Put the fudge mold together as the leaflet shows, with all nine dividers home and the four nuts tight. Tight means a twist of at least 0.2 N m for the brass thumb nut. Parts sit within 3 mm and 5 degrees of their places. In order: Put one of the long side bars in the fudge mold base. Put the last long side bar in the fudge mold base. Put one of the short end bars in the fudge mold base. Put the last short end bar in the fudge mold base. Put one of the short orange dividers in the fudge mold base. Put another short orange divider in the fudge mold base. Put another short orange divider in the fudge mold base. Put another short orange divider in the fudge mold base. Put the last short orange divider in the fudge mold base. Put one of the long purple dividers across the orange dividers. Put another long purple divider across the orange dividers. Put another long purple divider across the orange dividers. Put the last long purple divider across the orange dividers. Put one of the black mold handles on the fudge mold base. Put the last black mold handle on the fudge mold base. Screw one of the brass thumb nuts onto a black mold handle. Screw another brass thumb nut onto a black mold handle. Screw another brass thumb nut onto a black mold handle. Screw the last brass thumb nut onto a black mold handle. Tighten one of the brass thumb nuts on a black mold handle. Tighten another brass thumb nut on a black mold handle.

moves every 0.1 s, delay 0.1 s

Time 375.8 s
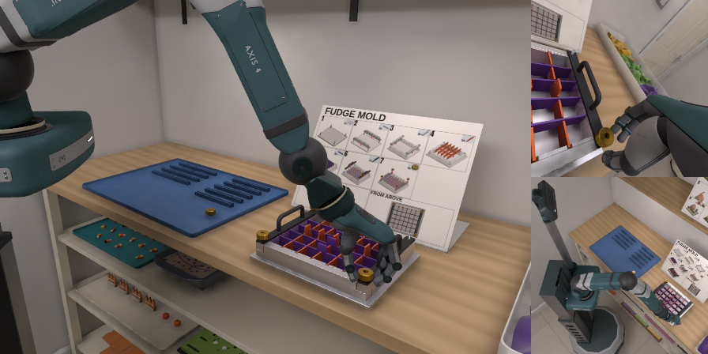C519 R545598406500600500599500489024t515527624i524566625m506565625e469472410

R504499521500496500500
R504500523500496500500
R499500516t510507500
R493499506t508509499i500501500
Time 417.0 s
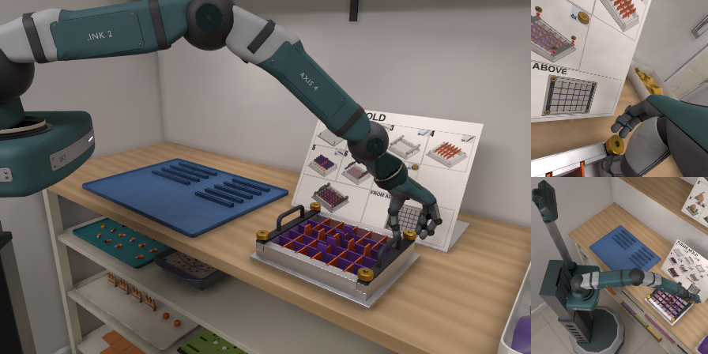C519 R575599449500600508600500504035t514521624i524571625m507572625e476494430

R500499499i499500500m500499500
R500495500
R500490500
R500482500
R500478499
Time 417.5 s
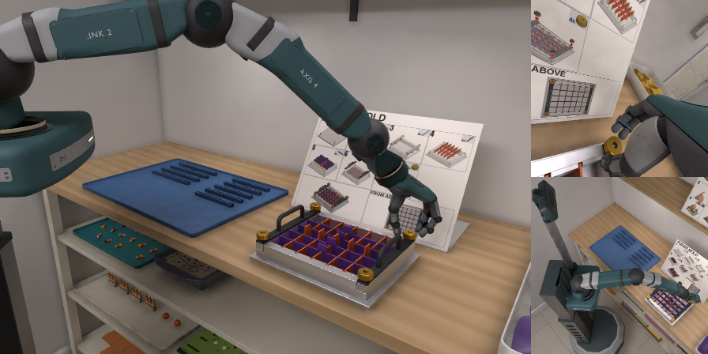C519 R575596449500600508600500504034t515522624i524571625m507571625e475491430

R500482499
hold
hold
hold
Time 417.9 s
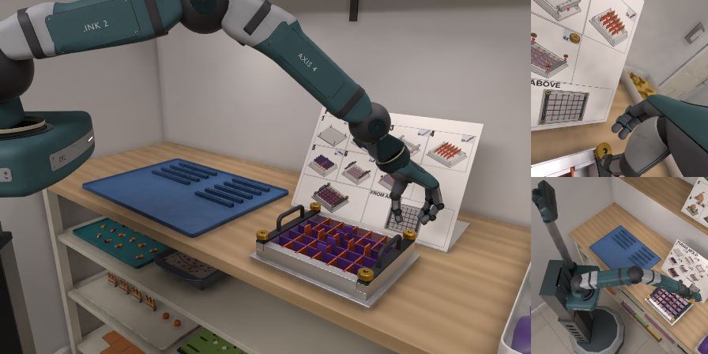C519 R575590449500600508600500504034t515522624i523571625m507571625e475488429

R500502501494492498500
R499503502488483497500
R499505503485480496500
R499505503485480495500
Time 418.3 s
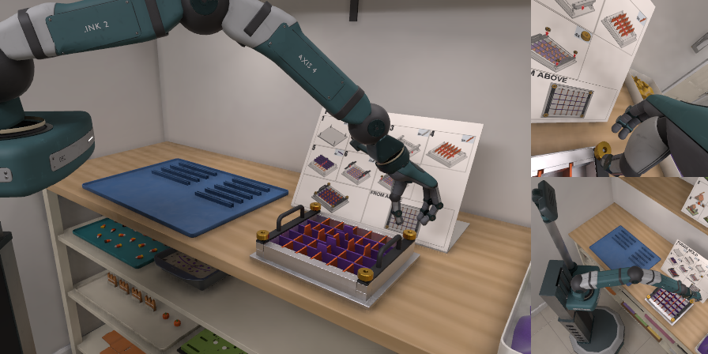C519 R575591449502600497598498520034t515522624i523571625m507571625e475489430

R499505502485480495500
R498504501485480495500i500501500
R498507501487483496500t500504500i500499500m500498500
R499510501490487497500t500502500m500499500
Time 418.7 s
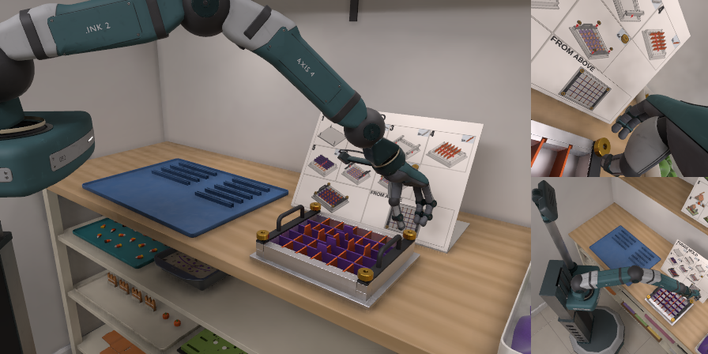C519 R575593449513597478588499547034t515522624i523571625m507571625e475489432

R499513501495493498500t501509499i500496500m500496499
R499514501t500503500m500496500
R499509500500500500500t500503500i500496500m500496500
R500503500t500497501i500496501m500496501
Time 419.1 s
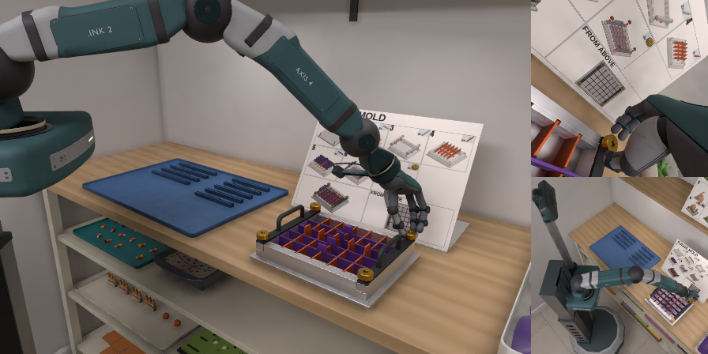C519 R575598449518595473584500555025t515528624i523568625m507568625e475492432

Ri500496500m500496500
Ri500496500m500500501
R500500500t500501500i500498500m500499500
Rt501517496i499492498m499492497
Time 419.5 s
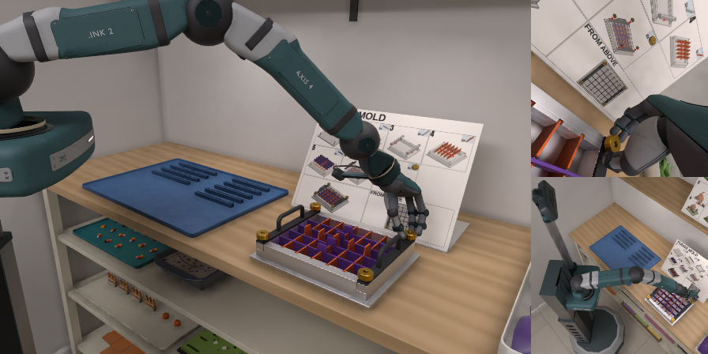C519 R575598449518595473584500555025t515525625i524564626m507566626e475493432

Rt503531488i498485494m499485493
Rt504534485i498483493m499483492
Rt503527490i498486495m500487494
Rt503526490
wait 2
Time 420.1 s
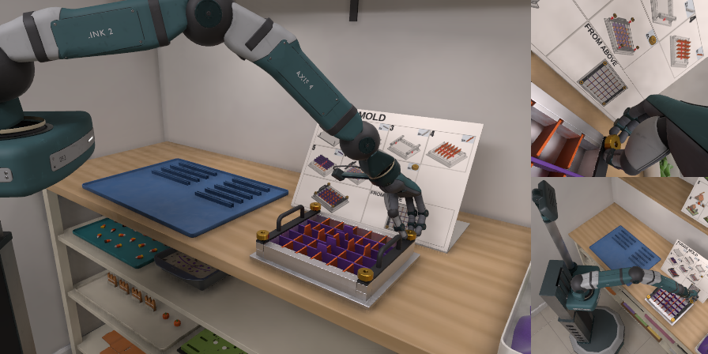C519 R575598449518595473584500555019t515529624i524563625m507564625e475493432

R500499499504506502500
R501499498508511505500
R501499498510514506500
R501499497511515505500t505530488i497485495m499485494
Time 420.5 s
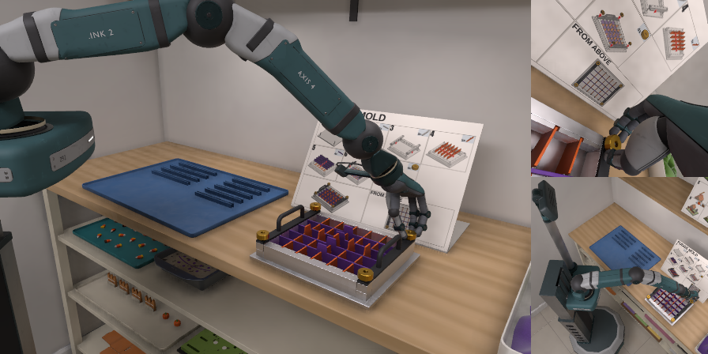C519 R575598449509598480590500544019t514530624i524562625m507564625e476494432

R501499497511516504500t506533485i497483493m499483492
R501499497511515503500t507536483i497482493m498481491
R501499497511515503500t509536483
R501499497510515503500
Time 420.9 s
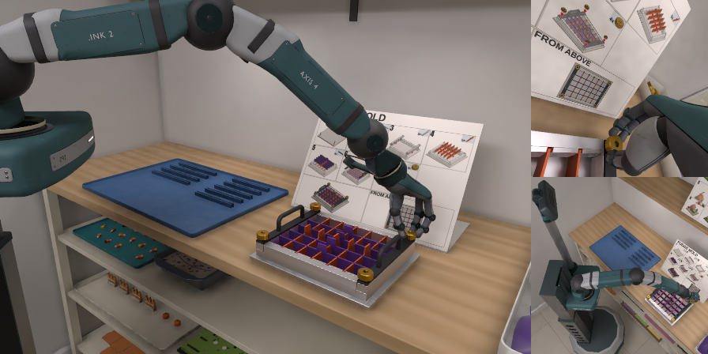C519 R575599449501600494597500523017t510531623i525561625m505564625e476495431

R501499497508512502500
R500499497505508500500t513536483
R500499497504506500500
R501499498504506500500
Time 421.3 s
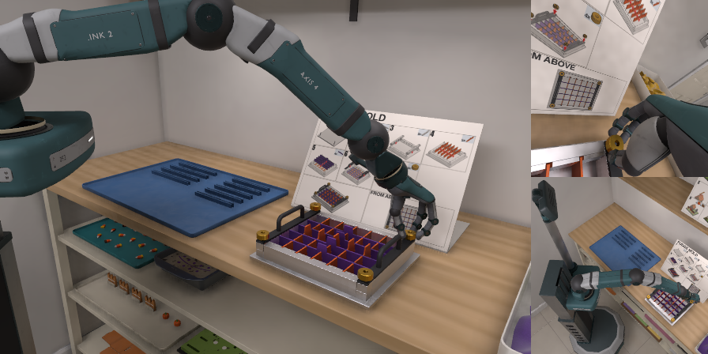C519 R575599449500600503599500511016t509532623i525561625m504564624e476494430

R501499498504506500500t514535483i495482492
R501499497504505500500
R501499497504505501500
R501499497504506500500t516535483
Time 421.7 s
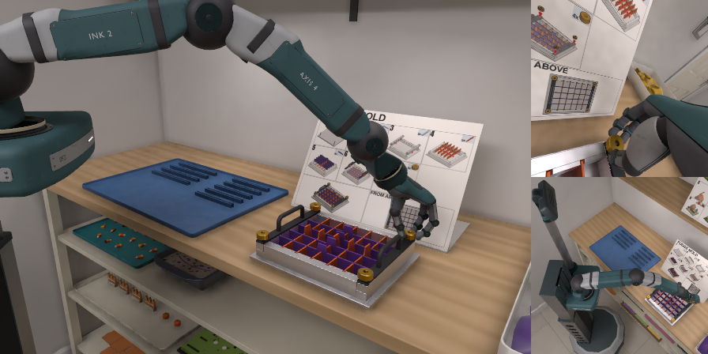C519 R575599449500600508600500503016t509532623i525561625m504564624e476494430

R500500500499498500500
hold
hold
hold
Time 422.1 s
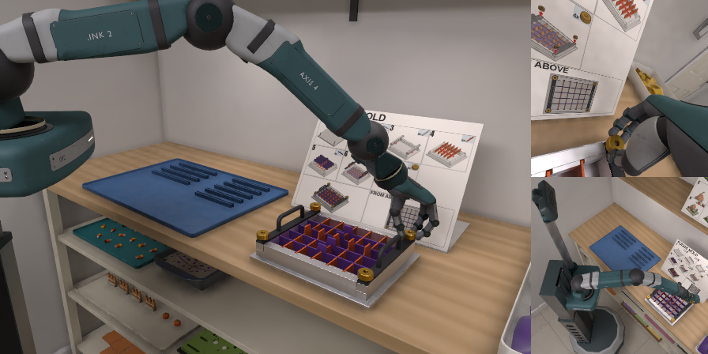C519 R575599449500600507600500506016t511531623i525561625m504564624e476494430

hold
Rt509519494i497490497m501490497
R500499499t499500500i500499500m500499500
R500500499t500498500i500502500m500502500
R500501499499499499500t500497500i500503500m500503500
R500501500491488498500
R501500501483476497500t501499500
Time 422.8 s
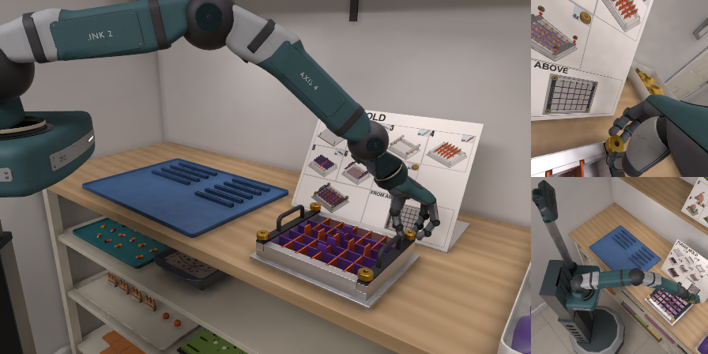C519 R575599449500600505600499508022t510528623i525565625m504566625e476494430

R500500502478470494500m500499500
R498500503479471493500t505499501i499495500m503496501
R498499502487481495500
R499499501495493498500i499499500m502496500
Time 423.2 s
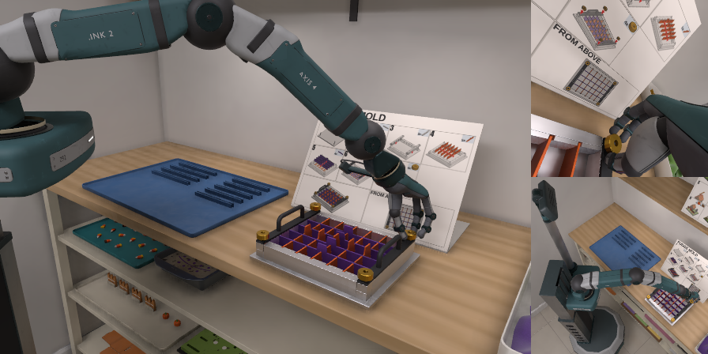C519 R575599449512597478589500546023t512527624i524564626m505565625e476494432

hold
R499501500500500500500t502515496i498491497m500493497
Rt503527491i498484495m499487494
Rt503525492
